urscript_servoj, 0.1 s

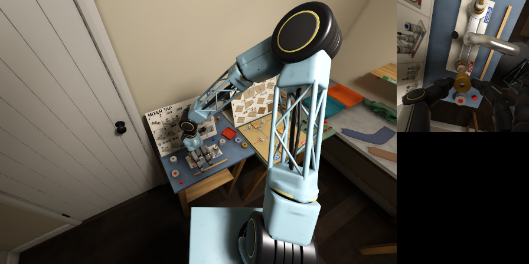R joints 11 41 48 127 -57 37 -141, 505 247 124, 1 0 -100, -75 -66 -1, 31, tips 0 -29 177, 30 122 160, 0 25 180, -30 125 157. Torso joints 580. Base. Camera 17 204 906, 64 1 -77, 1 -100 0
servoj([0.1875, 0.7198, 0.8452, 2.2167, -0.9922, 0.6430, -2.4610])
rq_move(203)
set_thumb([0.000, -0.029, 0.177])
set_index([0.030, 0.122, 0.160])
set_middle([0.000, 0.025, 0.180])
set_ring([-0.030, 0.125, 0.157])
set_torso([0.580])
set_base([0.000, 0.000, 0.0000])

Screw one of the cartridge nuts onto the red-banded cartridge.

servoj([0.1951, 0.7564, 0.8335, 2.2011, -1.0356, 0.6425, -2.5376])
rq_move(228)
set_thumb([0.000, -0.023, 0.176])
set_index([0.030, 0.125, 0.156])
set_middle([0.000, 0.017, 0.177])
set_base([0.000, 0.000, -0.0001])
